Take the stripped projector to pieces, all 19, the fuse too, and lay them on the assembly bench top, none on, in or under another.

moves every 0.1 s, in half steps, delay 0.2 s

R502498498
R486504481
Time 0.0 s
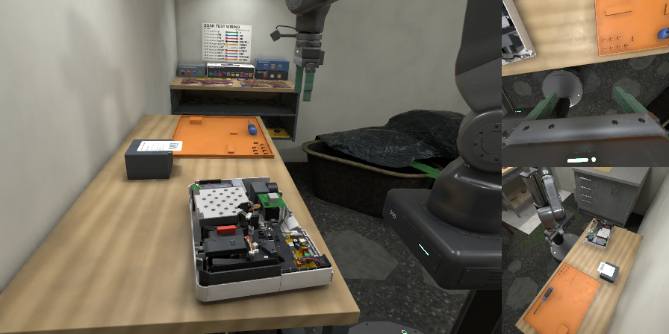C524 R536542466500600500494500600110e591438407

R464510453
R453514433
R450512430
R453512431
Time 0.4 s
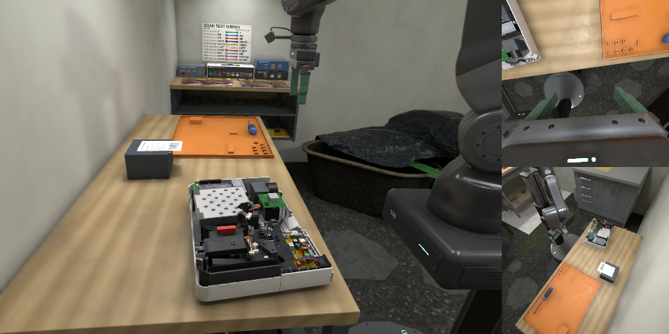C524 R531543459500600500494500600110e590438406

R455516431
R455518433
R457518433
R455516433
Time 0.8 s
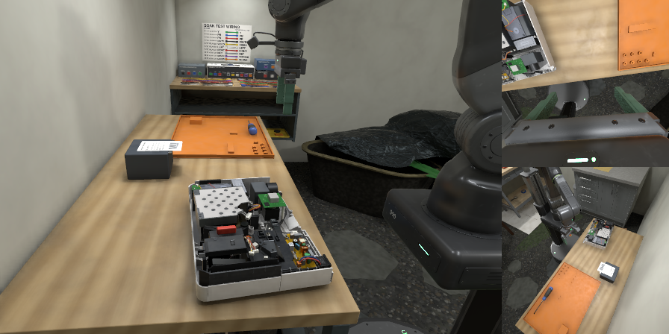C524 R520547444500600500494500600110e586438402

R453514433
R453512433
R455512431
R457512431
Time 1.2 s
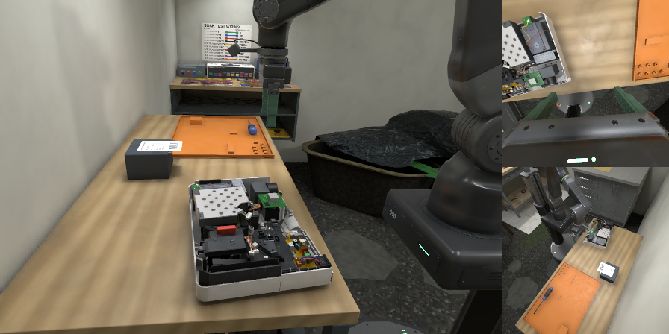C524 R510550430500600500494500600110e580440398

R455512433
R466508450
R486502477
hold
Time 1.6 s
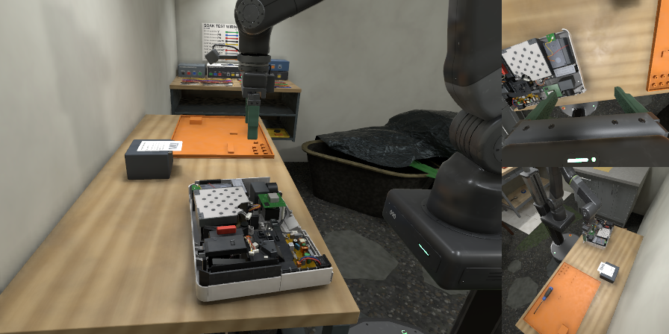C524 R500553415500600500494500600110e573442393

hold
hold
hold
hold
hold
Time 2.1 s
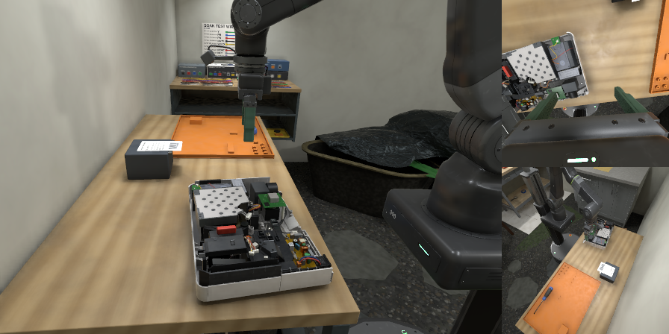C524 R499553414500600500494500600110e572443392

hold
R505496461
R508494423
R507498407
R505502409
R505502409
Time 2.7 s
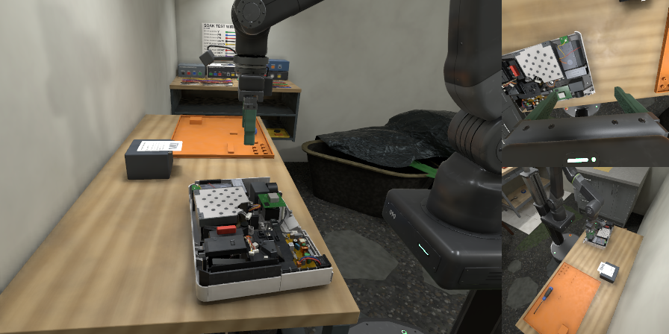C524 R499553406500600500494500600110e574442389

R505498415
R506498447
hold
hold
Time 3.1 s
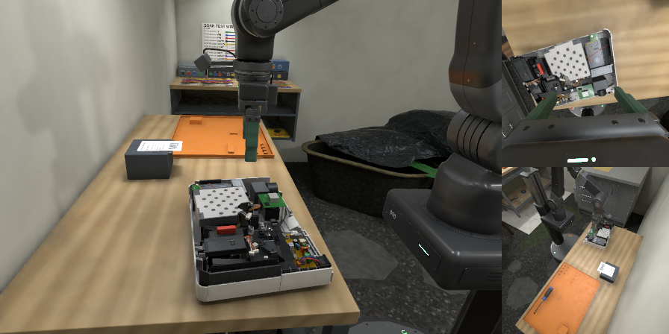C524 R500553386500600500494500600110e576441382

hold
R503498464
R506496425
R507498409
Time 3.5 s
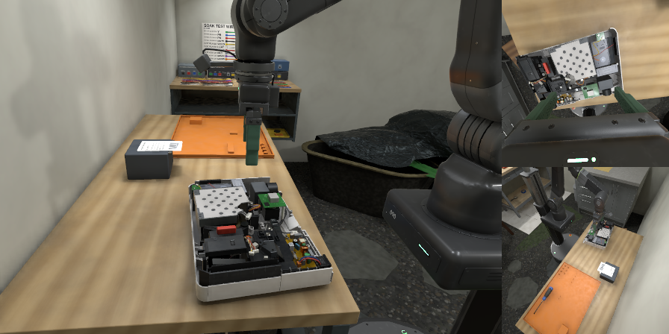C524 R500553384500600500494500600110e576441381

R505502411
R505502409
R507498413
R508496445
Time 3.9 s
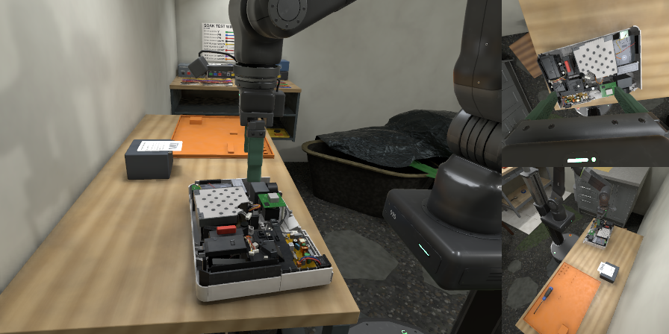C524 R501553366500600500494500600110e577442375

hold
hold
hold
hold
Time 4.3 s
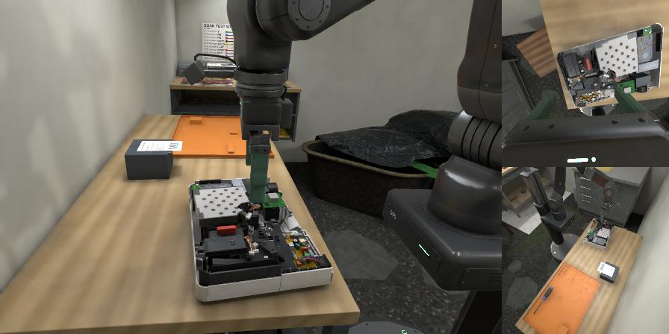C524 R502553354500600500494500600110e577442370

R502500500
R494510502500496500472
R482530503500490500500
R472546506500488500460
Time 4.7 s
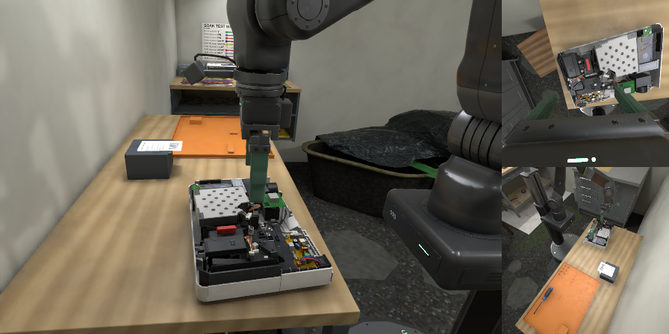C524 R502554354500600500493500600110e577442370

R467548509500486500460
R467546509500486500460
R468548506500486502460
R478538504500490502473
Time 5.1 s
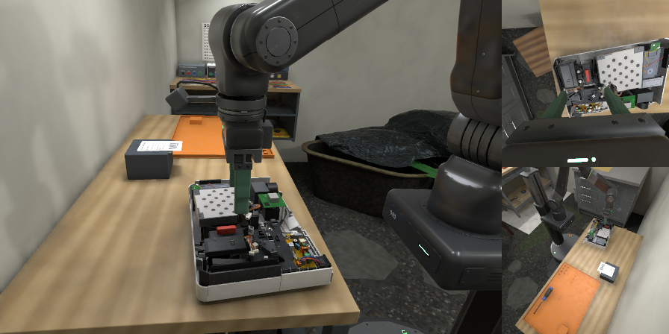C524 R495563355501600500484500599061e568447368

R492516503
R502500502500498500500
hold
hold
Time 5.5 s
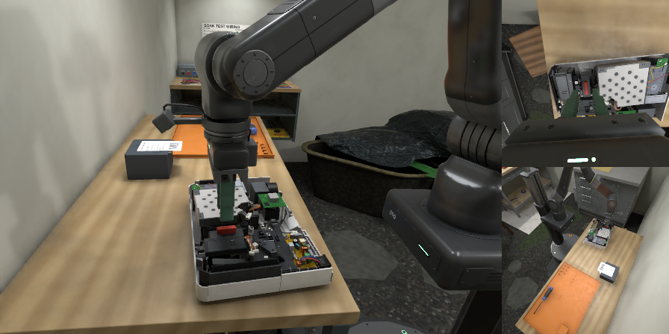C524 R491570356500600500478500598026e561451366

R500514502
R502526502500500500497
R502530502500500500507
R504526502
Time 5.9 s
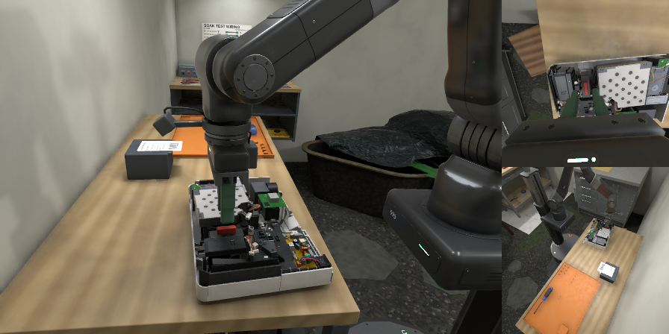C524 R491572356501600500478500597026e561452366

R504528502
R502528502
R502518500
hold
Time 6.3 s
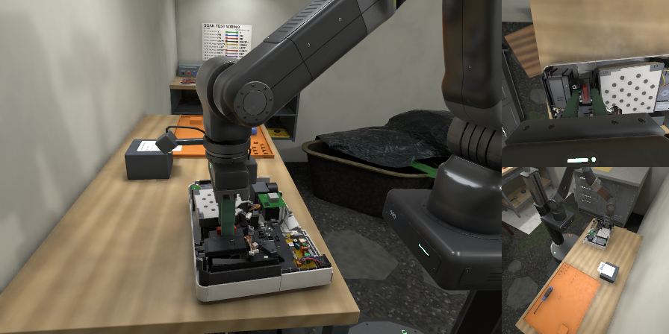C524 R492579356501600501478500597023e557454365

hold
R502500502500500500503
R502500502500500500503
R502500500500500500496
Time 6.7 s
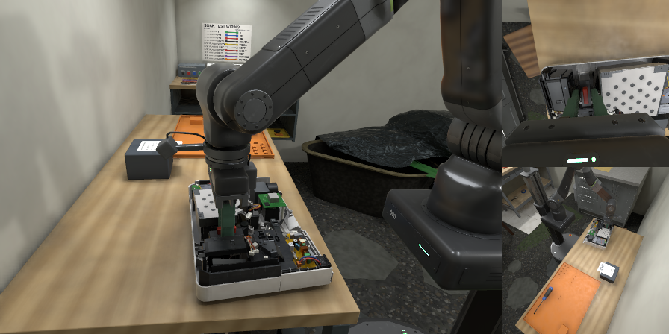C524 R492580356500600500478500597026e556455364

hold
hold
R502500502500500500477
hold
hold
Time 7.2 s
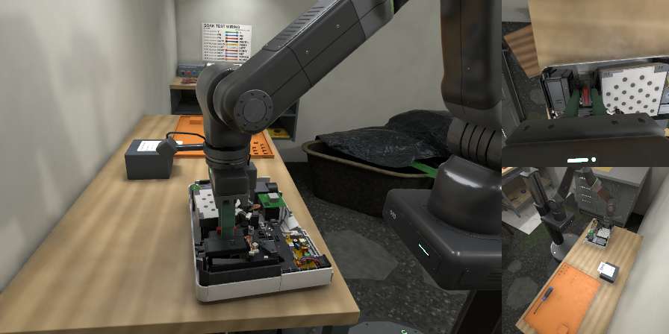C524 R492580356500600500477500597022e556455364

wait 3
R502496500
R502492500
R502488500
R502488502
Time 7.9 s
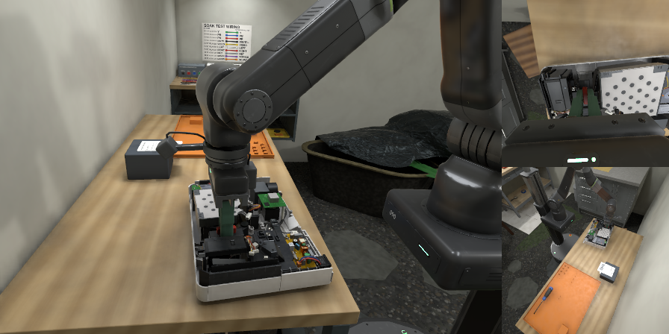C524 R492580356501600500477500597008e556455364

R500494502
R500496502
hold
hold
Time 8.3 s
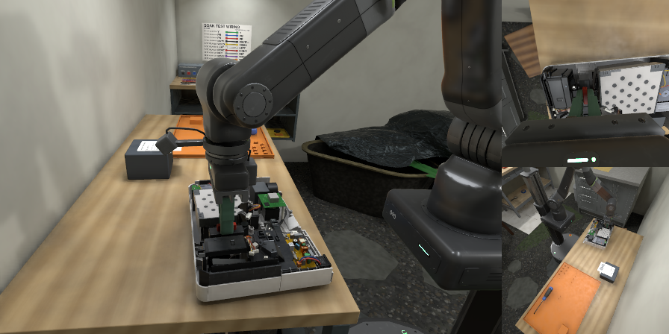C524 R492578356501600500477500597008e557455365

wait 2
R500480500
R500460500
R502450502
R504452502
R504452502
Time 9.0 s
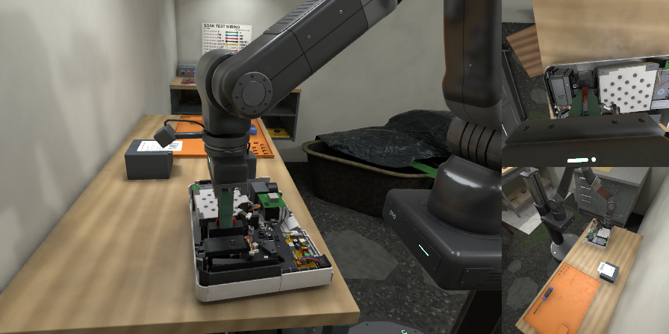C524 R491575356500600500477500597008e559453366

R502454500
R489458493
R477466484
R458480471500504500500
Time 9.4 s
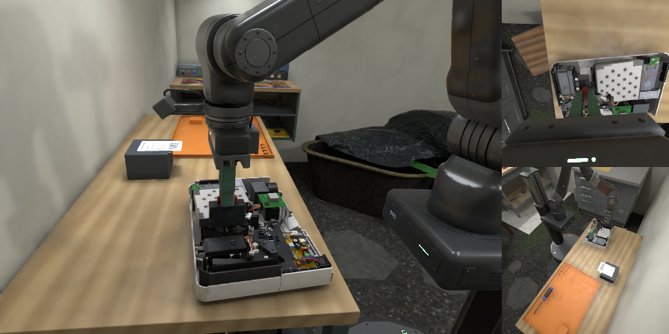C524 R492565356500600500477500597008e565449368

R443492462500506500500
R437498461500508500500
R439498461498508502500
R439496463498506502500
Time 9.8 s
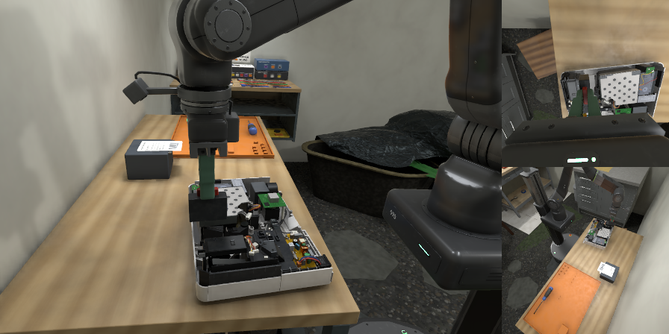C524 R483559350501600501480500598008e560452365

R435496465500506502500
R433498463500508500500
R437500461500506500500
R451514468
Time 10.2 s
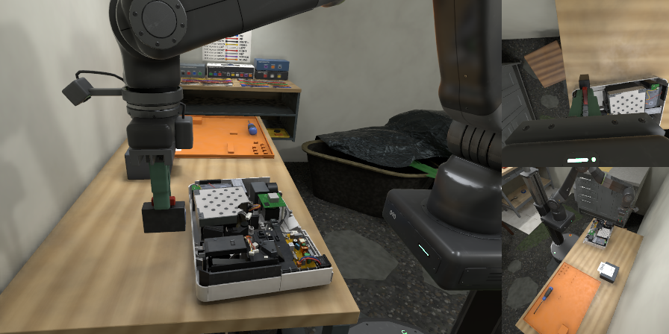C524 R468559341500600500485500599008e550461360

R468530480498502502500
R485542491
R496550498
R500554500
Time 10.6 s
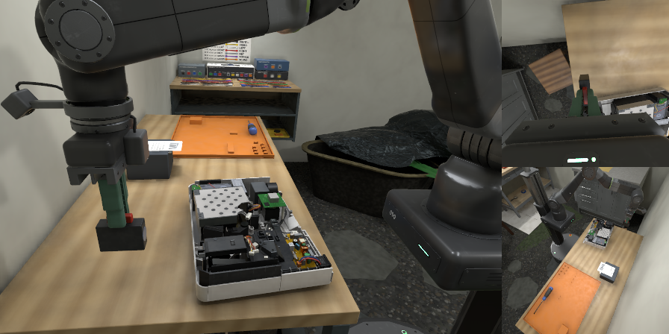C524 R457562334501600500488500599008e542472355

R500556502
R502556502
R502552504
R502540502
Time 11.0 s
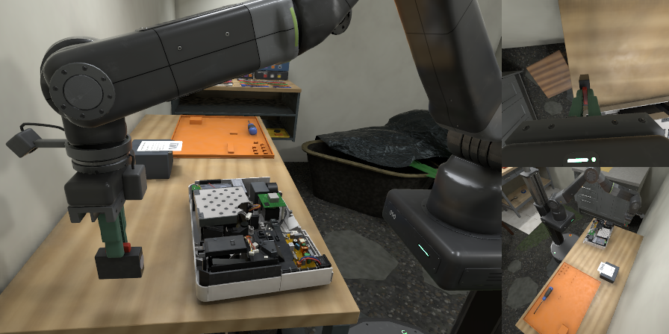C524 R456574334500600500489500599008e538477353

R502524502
R502510502
R502502502
R502498502
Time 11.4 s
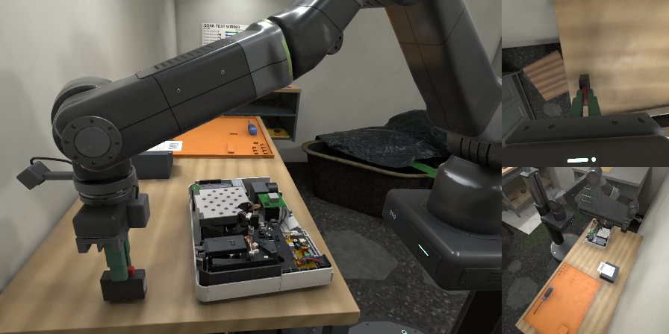C524 R456583334500600500489500599008e536480352

hold
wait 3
R502496504
hold
hold
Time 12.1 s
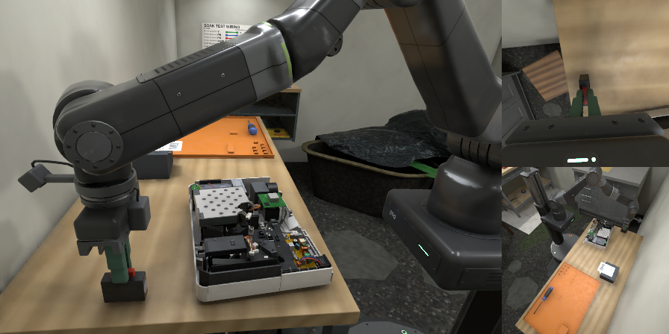C524 R456584334500600500489500599008e536481352

hold
R502502500
R504506500
R504508502
R502508502
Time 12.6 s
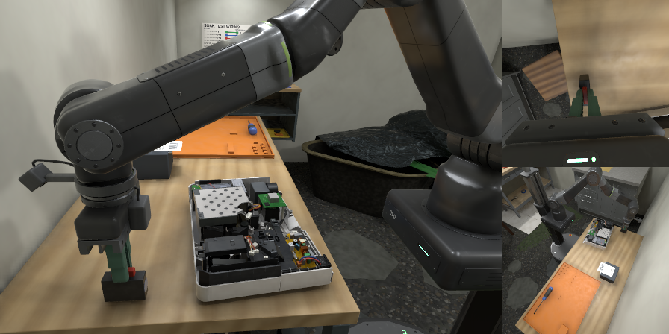C524 R456584334500600500489500599008e536481352

R502504502
hold
hold
R502504502500500500518
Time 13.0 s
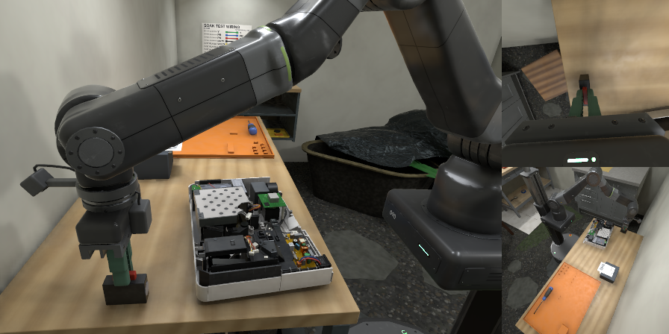C524 R457586334500600500489500599008e535481352

R502502502
hold
hold
hold
hold
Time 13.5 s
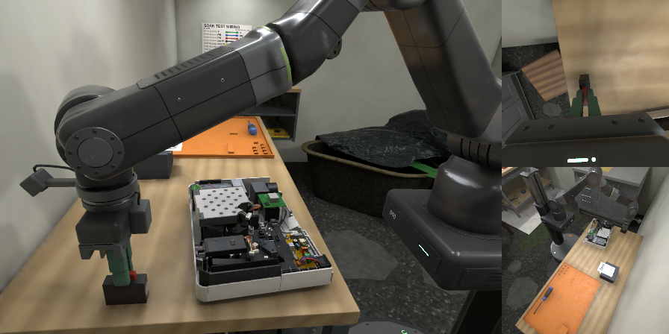C524 R457586334501600500489500599014e535481352

hold
hold
R502474502
R500452502
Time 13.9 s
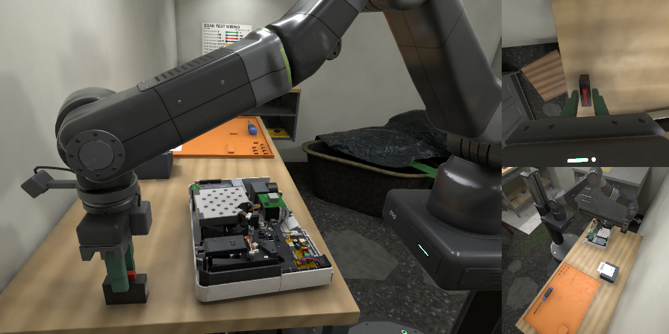C524 R457586334500600500489500599026e535481352

R500444500
R500450498
R500450498
R504450502
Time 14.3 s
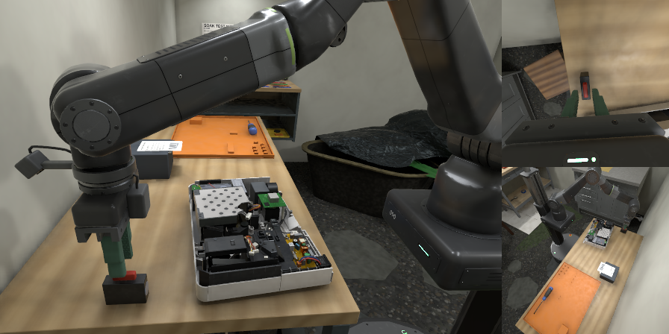C524 R456580334500600500489500599026e537478353

R513454511
R524462524500500500505
R544480545500498500500
R561496559500496500504
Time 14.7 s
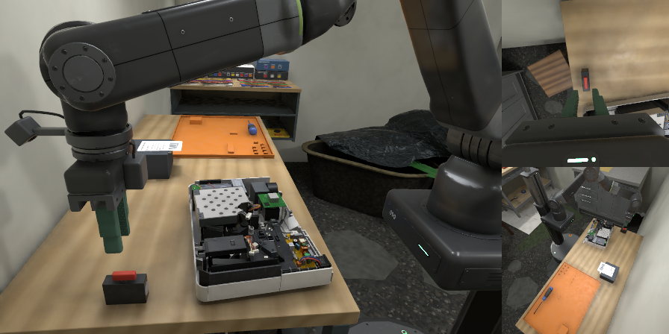C524 R457568334500600500489500599026e541473354

R571502565500496500500
R573502565500496500500
R573502565500496500500
R575502564500496500504
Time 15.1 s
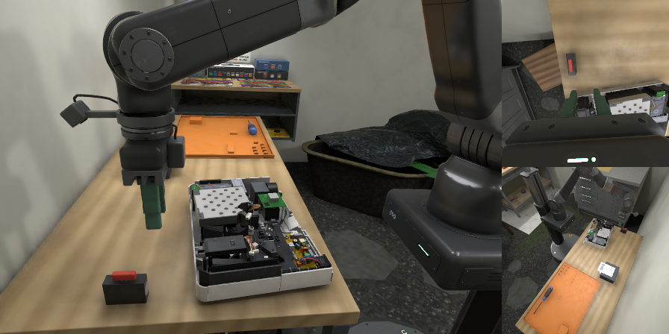C524 R469566346500600500487500599031e549462361

R575500566500496500500
R576500570502496500506
R572502571502496498500
R568504569500496498500
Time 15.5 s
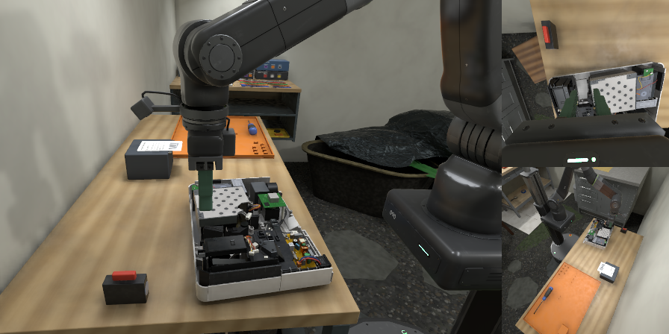C524 R485567360500600499483500599030e559452369

R568502569500496500500
R568498571500496500504
R567498567502496500500
R565502559502496500500
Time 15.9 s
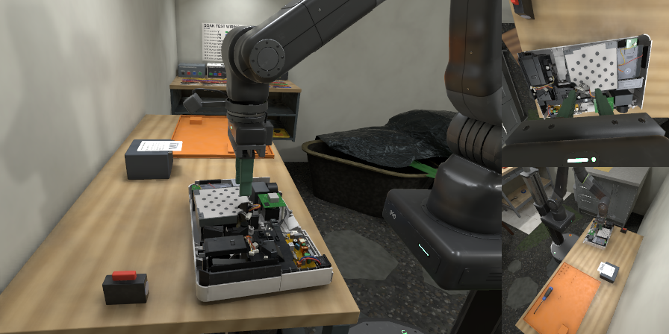C524 R500568375500600500480500598036e568446376

R547504540
R524508520
R508512505
R504514500
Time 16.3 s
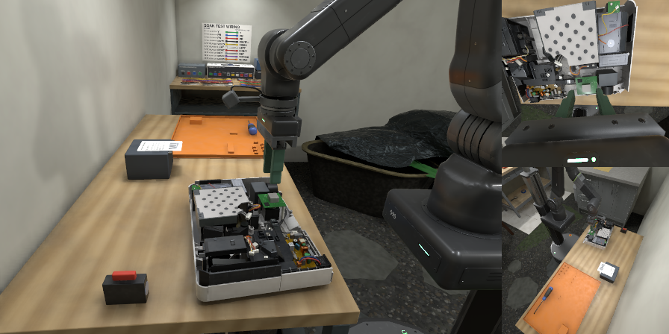C524 R512568387500600500478500597040e575441382

R502510500
hold
hold
hold
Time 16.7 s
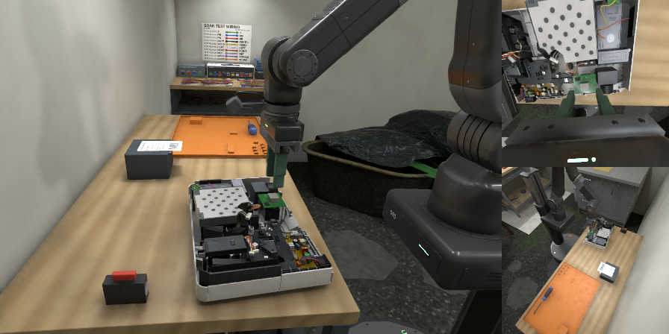C524 R514571389500600500478500597040e574442382

R502512496500500500503
R502526496500500500496
R502530498
R504530500500500500494
R504530500500500500504
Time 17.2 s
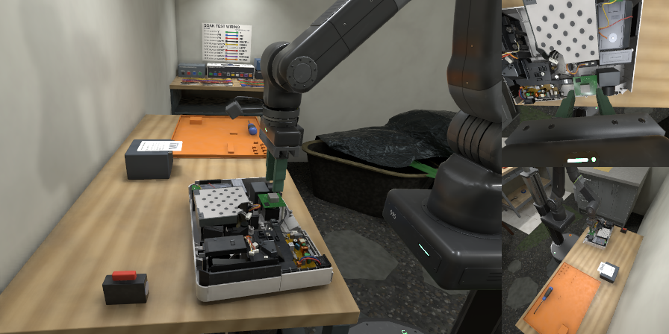C524 R514574388500600500478500597040e572443381

R504528500
R504516500
hold
hold
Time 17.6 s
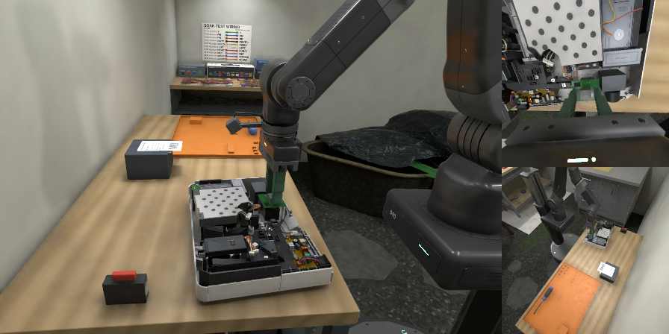C524 R514580388500600500478500597034e566446380

hold
hold
hold
R502500500500500500466
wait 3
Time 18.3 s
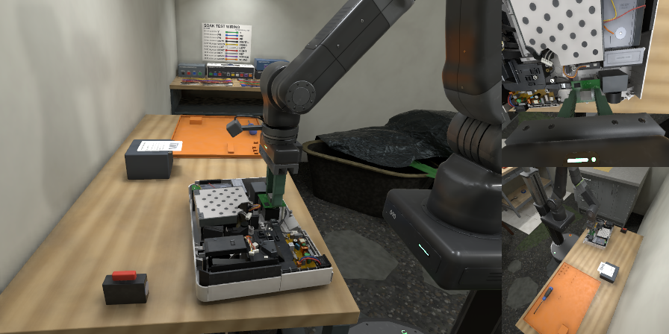C524 R514581388500600500478500597034e566446380

hold
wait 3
R502494500
R502492500
R502488500
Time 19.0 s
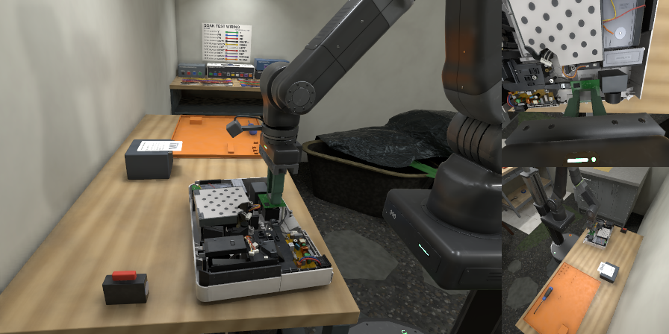C524 R514581388500600500478500597020e566446380

R500490502
hold
R502498500
hold
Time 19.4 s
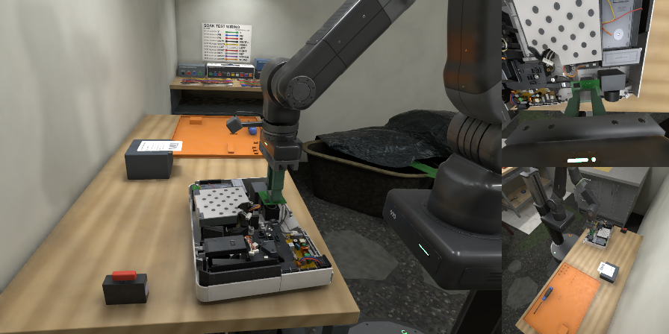C524 R514579388500600500478500597020e567445380

hold
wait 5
R502480500
R502460498
R502452500
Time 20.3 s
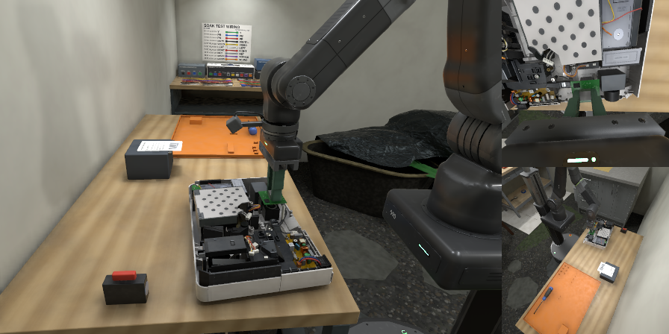C524 R514579388501600500478500597020e567445380

R498454504
R491460515
R482466529
R472480548500502500500
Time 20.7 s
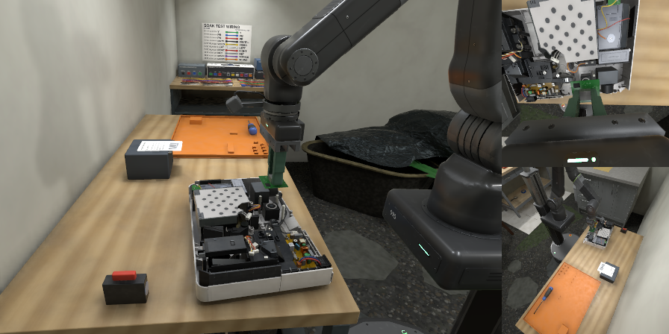C524 R513569388500600500478500597020e574442382

R461490565500504500500
R455498572500506500500
R452498574
R450498574500504502500
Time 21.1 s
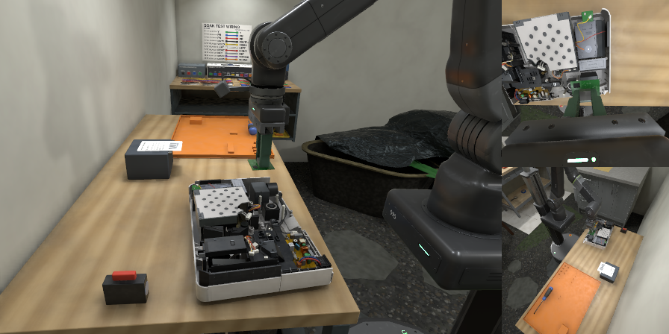C524 R507565398501600500479500598020e573442386

R450498574500506502500
R452500574502506500500
R457500566502504500500
R475500538
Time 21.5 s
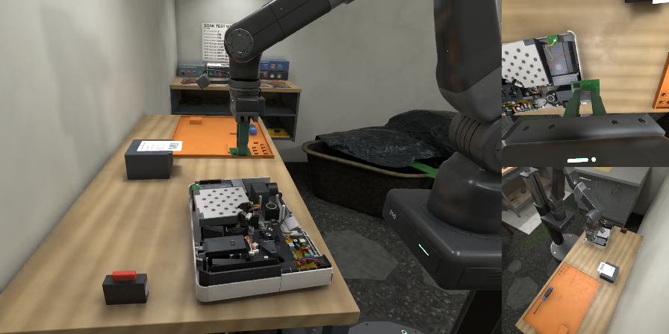C524 R495565416500600499483501599020e564447393

R493500513
hold
hold
hold
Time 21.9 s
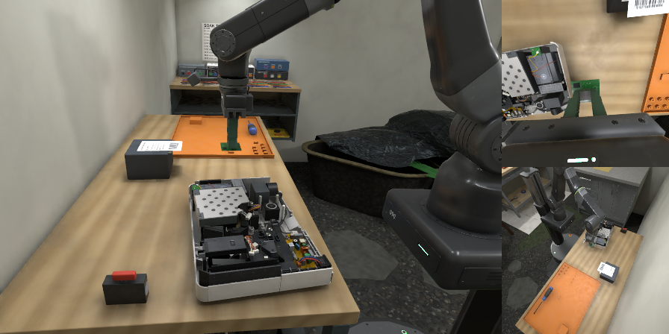C524 R490566424500600500485500599020e558451397

hold
R502498498
hold
R502498498
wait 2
R483512513500502500500
R462526529
R453534536500502500500
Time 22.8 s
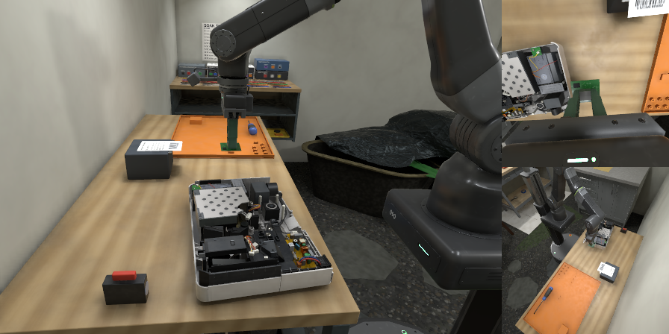C524 R490566423500600500485500599020e558451397

R455532536
R456530533500502502500
R457530535
R455530536
